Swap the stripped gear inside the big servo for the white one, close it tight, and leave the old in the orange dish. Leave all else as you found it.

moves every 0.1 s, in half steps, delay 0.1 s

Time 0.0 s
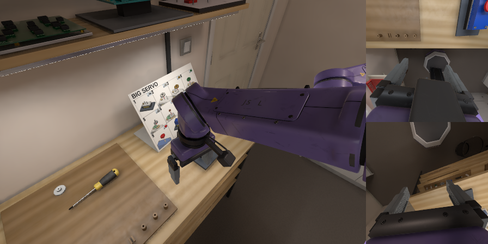C543 R601617354500600500418500443094e684548361 L506607316499600500582501557094e559524257

hold
R499500502
R495500506502502504500
R488500516506504509500
R477500528511508515500
R466498542516512522500
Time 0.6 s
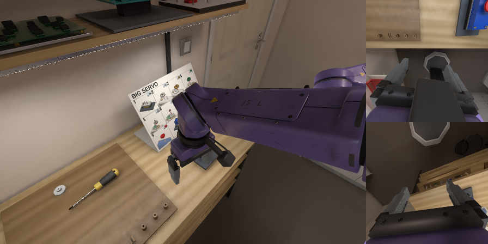C543 R600617356496600502417498445094e684548361 L506607316499600500582501557094e559524257

R454496556519514531500
R443490567523516539500
R433480577526518549500e520510503
R426468584527520557500e523510502
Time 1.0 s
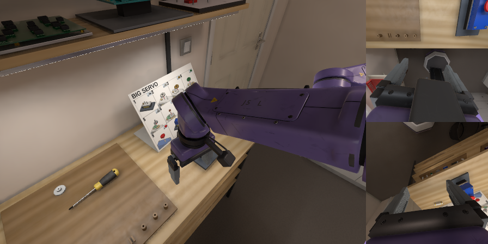C543 R592616366479597514414489451094e686550362 L506607316500600500582501557094e559524257

R418456588526520566500e528512503
R414440586525516573500e531518505
R414426580522512581500e534520505
R415412569519506586500e536524504
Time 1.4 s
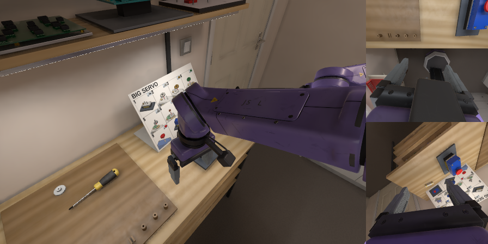C543 R579608379449581530417464456094e690552363 L506607316499600500582501557094e559524257

R422400552512500588500e536526504
R430390531508490588500e539528504
R442388507502478586500e539530504
R459392482498466580500e542530504
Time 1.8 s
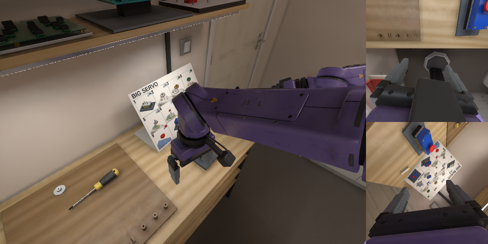C543 R568593386419548532442434452094e695555363 L506607316500600500582501557094e559524257

R478400456493454574500e543534502
R500404433487444565500e547536500
R526400415480436557500e555540496
R554396403476430547500e562548493
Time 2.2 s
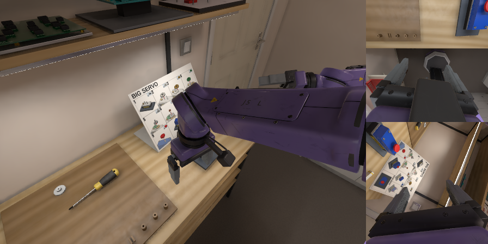C543 R565577378401515507483417447094e702560363 L506607316500600500582501557094e559524257

R580406395475428534500e567550487
R601428396477426518500e566552484
R617460402482428501500e564550480
R626492414487434483500e561550478
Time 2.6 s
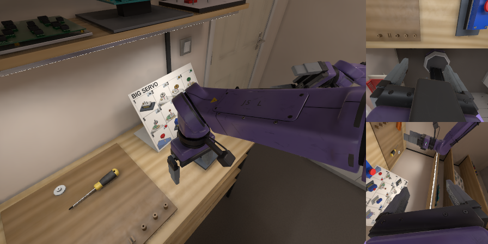C543 R578564363405499470514410458094e713568361 L506607316500600500582501557094e559524257

R628522430494442468500e557550477
R630548449499454454500e552554476
R629568470504464444500e548550476
R624584490509476437500e543548475
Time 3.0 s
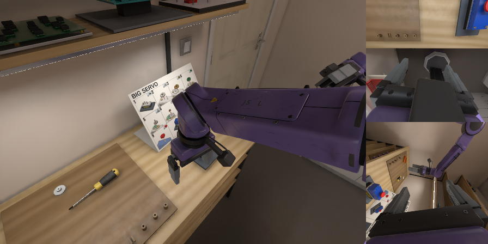C543 R598569353418515445508407464094e722576357 L506607316500600500582501557094e559524257

R620592509511488434500
R614594524514498433500
R608590535516508435500
R600584543516514437500
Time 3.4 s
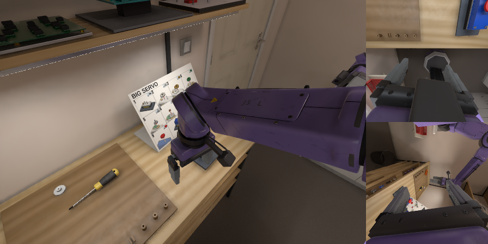C543 R616583355430544444478412458094e728583353 L506607316500600500582501557094e559524257

R592576548514520443500
R582566548514522451500
R571554545512522457500
R560544539512520464500
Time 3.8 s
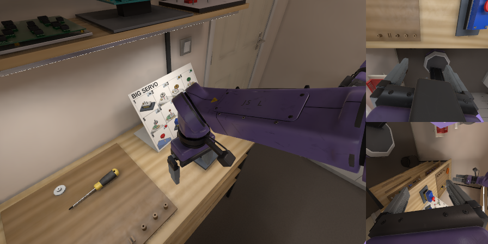C543 R629594362439566455451425456094e731588349 L506607316500600500582501557094e559524257

R546532532510516473500
R533522522507512480500
hold
R510506507
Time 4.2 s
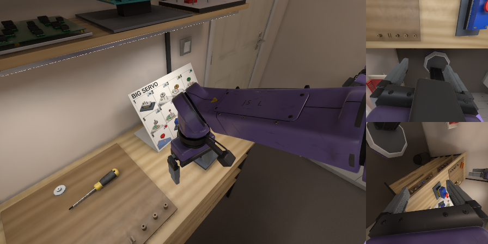C543 R635598366445575462439433458094e732590348 L506607316499600500582501557094e559524257

hold
hold
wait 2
L503502500
L512510507496500499500e495502504
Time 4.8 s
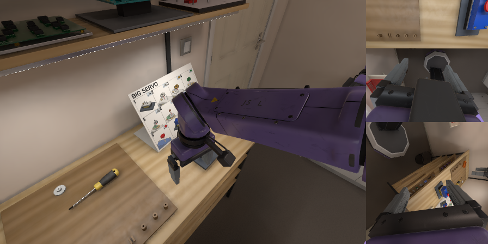C543 R636598367446575463438434458094e732590348 L506607316499600500582501557094e559524257

L531526515491500498500e488506509
L554544527485500497500e478512516
L580560536481500496500e469516525
R500500500 L603570546478500496500e461522529
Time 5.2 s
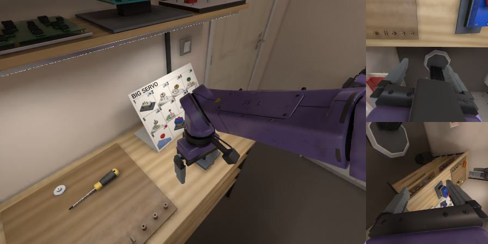C543 R636598367446575463438434458094e732590348 L513613320501600493582503557094e556525260

L625572552478500499500e455528534
L642568557483500503500e450534535
L652558560489498505500e448538534
L658542562498496506500e446542533
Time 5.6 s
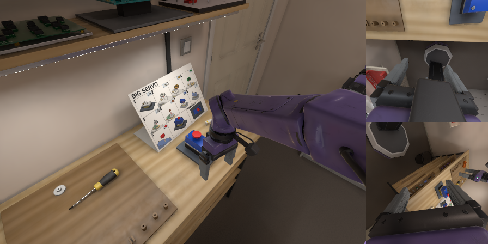C543 R636598367446575463438434458094e732590348 L533624328500598483582510556094e549530265

L655524562508494506500e447544528
L648504562516492505500e448542524
L635488560522488501500e453540520
L617474554524486498500e458536516
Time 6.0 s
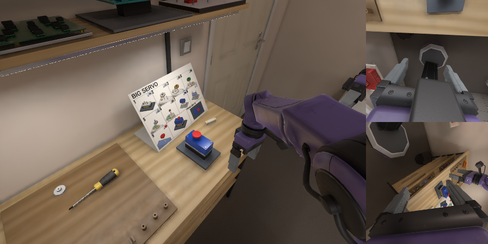C543 R636598367446575463438434458094e732590348 L556626338497599487580510559094e542536270

L596470545524486495500e465532511
L571470535521488495500e471526509
L545478523515492496500e479518505
hold
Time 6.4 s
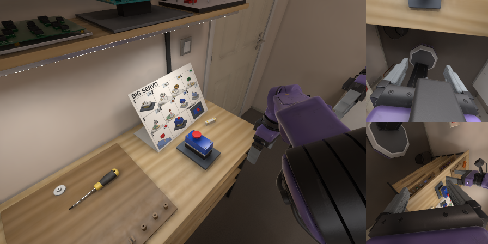C543 R636598367446575463438434458094e732590348 L569622344499600498576502565094e537540271

L511494505
hold
hold
hold
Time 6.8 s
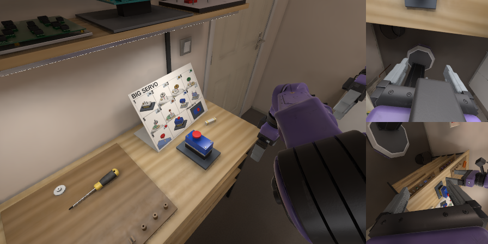C543 R636598367446575463438434458094e732590348 L571621345500600500575500566094e537541272

hold
B503500504
B512500517
B524501535
R491502506 L492504504 B535502552
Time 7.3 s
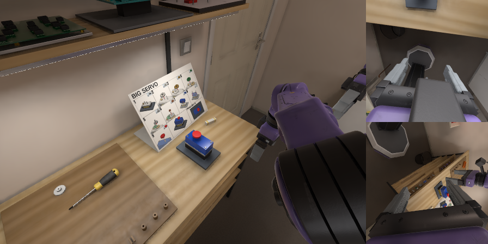C543 R632598368446575461440434456094e725590356 L567621344499600500573500568094e533541271

L486506504 B542502562
B545503566
L497500497500498500500 B544503565
B539502556
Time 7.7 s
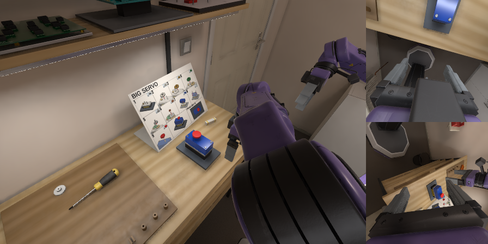C543 R598599381455575452448434446094e693589385 L539622345500600500560500580094e521541265

R503498495 B529501540
L506498498500500500500 B516501523
B510500505
R512496496 L510496497 B516500487
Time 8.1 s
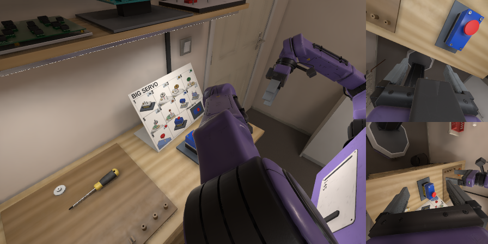C543 R579599384460575448454434441094e677589396 L524622343501600500551500586094e515541263

B531499473
B546499462
L488508514 B554498456
B555498455
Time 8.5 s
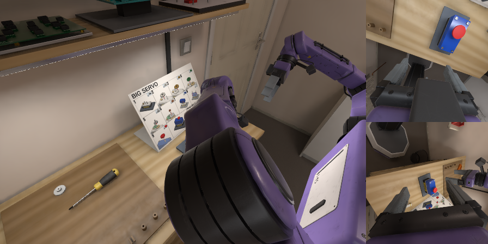C543 R579598394455575452450434444094e676590400 L520621358500600500558500582094e501541283

R503500500 B548498460
B535499472
B517500486
R503496491 L503496489
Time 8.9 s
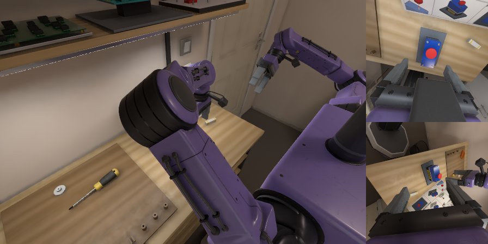C543 R577599411451575456444434450094e675590404 L515622380500600499566500575094e491541303

hold
hold
L499500501
hold
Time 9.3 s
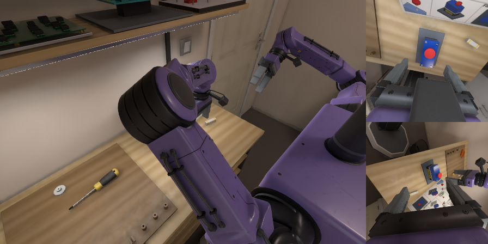C543 R577598409451575456444434450094e675590404 L515621379500600500566500575094e491541303

hold
hold
hold
hold
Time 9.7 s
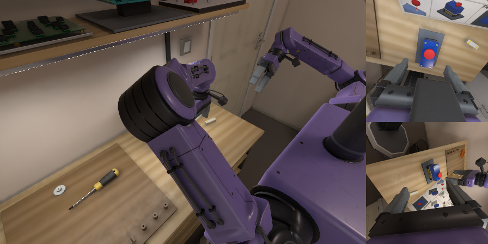C543 R577598410451575456444434450094e675590404 L515621379500600500566500575094e491541303

hold
R487500490 L497516509
R477500478500500500468 L496530513500500500466
R468500470 L495542514
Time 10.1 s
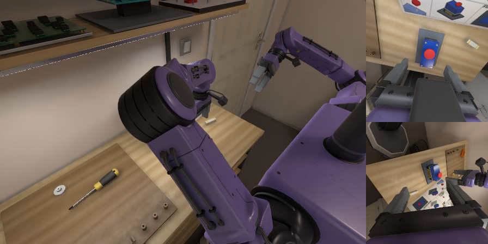C543 R576598409451575456444434450089e675589404 L515622380500600500566500575094e491542304

R468502470 L495544511
R477500478 L496534507
R487500488
hold
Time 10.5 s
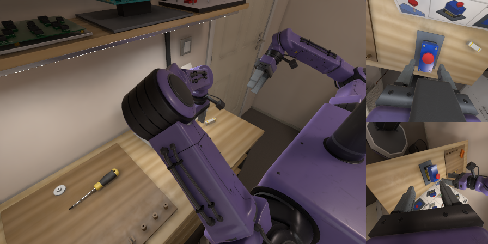C543 R572599405451575456444434450062e673587405 L514629382500600500566500575060e491544306

L501502499
hold
hold
hold
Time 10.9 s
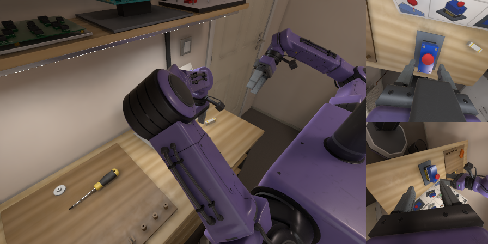C543 R571599405451575456444434450062e673587405 L514629381500600500566500575060e491544306

hold
L501518499
L504538498500502500500e493516513
L506558500e492524520
L507566501e493526524
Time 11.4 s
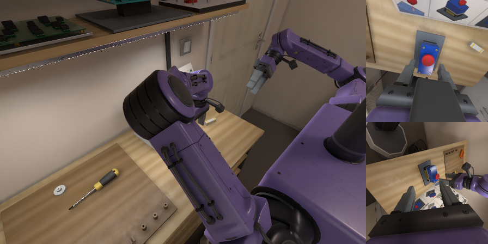C543 R571598405451575456444434450062e673587405 L515633381500600500566500575060e490545308

L507566501e498524523
L507558498e498522520
L506540497
hold
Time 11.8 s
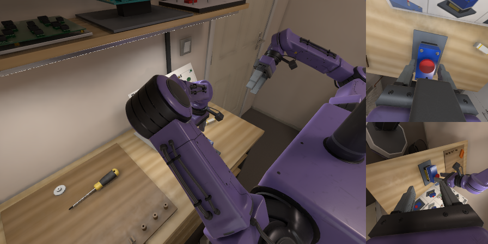C543 R571599405451575456444434450062e673587405 L516643381500600500567500575060e490549311

hold
L500502500
hold
L500500500500500500460
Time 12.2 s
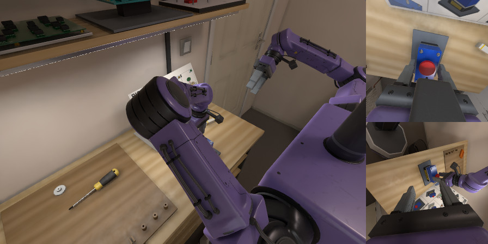C543 R571599405451575456444434450062e673587405 L516644381500600500567500575060e490549311

L500500500500500500460
L500500500500500500460
L500500500500500500490
L500500500500500500490
L500500500500500500490
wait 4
L500486500
L500474500
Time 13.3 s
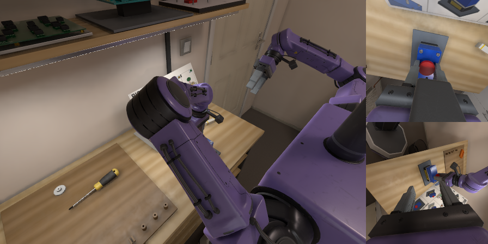C543 R571599405451575456444434450062e673587405 L516644381500600500567500575038e490549311

L500462500
L499454499
L497448494
L491442489
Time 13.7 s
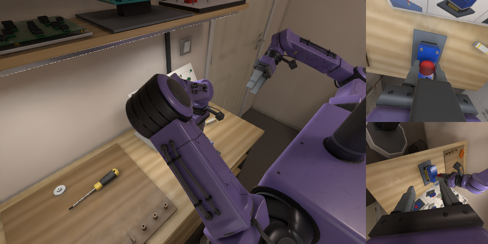C543 R571598405451575456444434450062e673587405 L516638381500600500567500575038e491546309

L472442465e480476448
L451448439e466478423
R499500499501500499500 L429466412e450484402
L416492400e447494394
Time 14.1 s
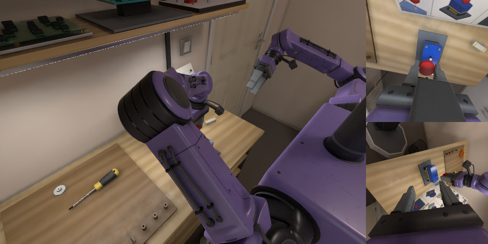C543 R572599405451575456444434450062e673587405 L512630376500600500567500575038e487543299

L420532404e447508411
L432570418e452524437
L456606444e461536480
R501500501 L477628469e469546518
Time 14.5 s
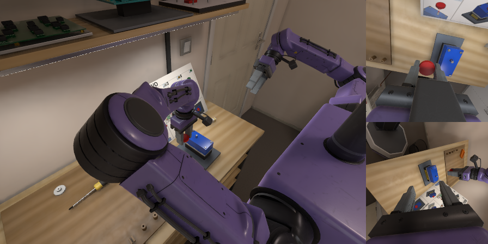C543 R571598404451576456444435450062e673586405 L499634362500600500567500575038e479545288

L491638486e477550542
L498636496e483552553
L500618497e487548548
L501596499e491542541
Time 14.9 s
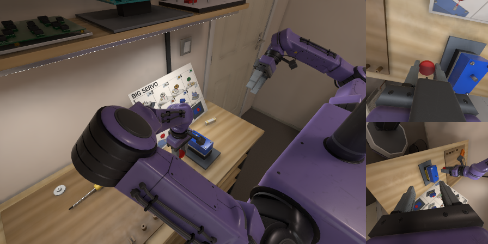C543 R571598405451576456444435450062e673586405 L498655360500600499567501575038e476553295

L501570499
L501552499
L500532500
hold
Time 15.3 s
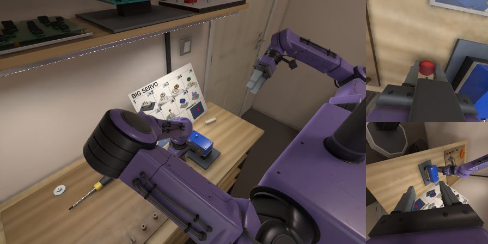C543 R571598405451576456443435450062e673586405 L498666359500600499567500574038e475557299

hold
hold
L500502500500500500522
hold
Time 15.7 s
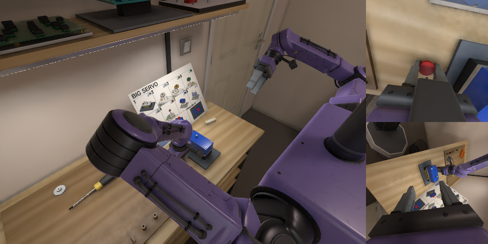C543 R571598405451576456444435450062e673586405 L498667359500600500567500575047e475558299

hold
hold
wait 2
L500472500500504500500
L500442500500508500500
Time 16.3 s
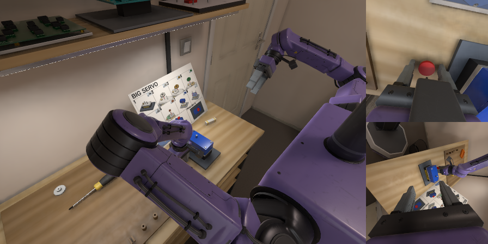C543 R571599405451576456444435450062e673586405 L498667359500600500567500574060e475557299

L494406503500524500500e497468451
L483386506500540500493e493472441
L451396519500556500500e482494447
L416420533500564500500e474518461
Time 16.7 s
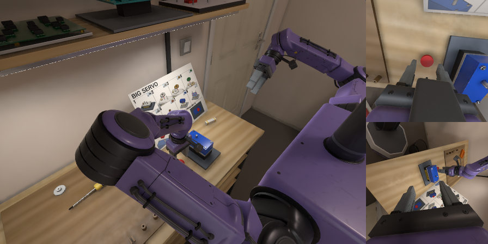C543 R572598405451576456444435450062e673586405 L496652360500600500578500562053e474553292

L382454537500566500500
L361480530500566500500
L352494508500566500500
L351498482500566500500e465554456
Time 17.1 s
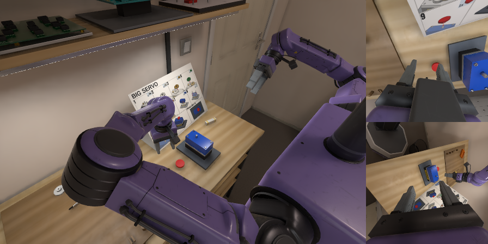C543 R571599405451576456443435450062e673586405 L477646366501600500595499531053e469559287

L359500451499566501500e465552436
L365500429500564503500
L372500414501562501500
L376502407501560501500
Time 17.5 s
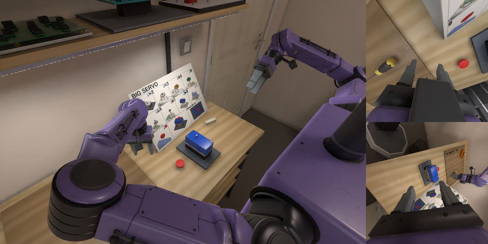C543 R571598405451576456444435450062e673586405 L455646357500600500600500497053e464567277

L379502404500558500500e485540417
L379502404499558501500e490540424
L378500405499558501500
L376500407499558501500
